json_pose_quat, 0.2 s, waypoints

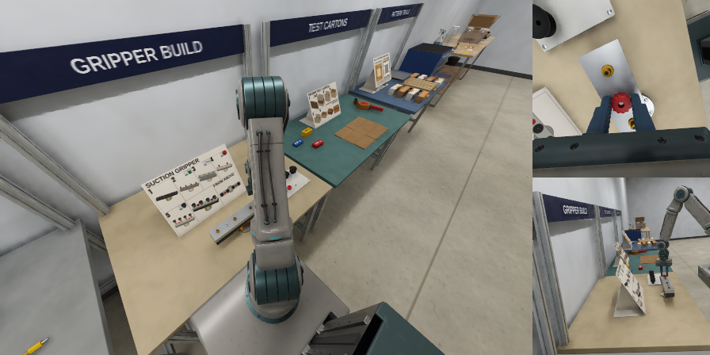R 385 -212 123, 0 0 -100, -94 33 0, 27. Base. Camera -18 96 827, 51 -46 -73, -67 -74 0
{"arm": {"position": [0.385, -0.212, 0.123], "rotation": [0.001, -0.579, 0.815, 0.000], "gripper": 0.027}, "base": [0.000, 0.000, 0.000]}

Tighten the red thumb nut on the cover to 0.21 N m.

{"arm": {"rotation": [0.001, -0.365, 0.931, 0.000], "gripper": 0.000}}
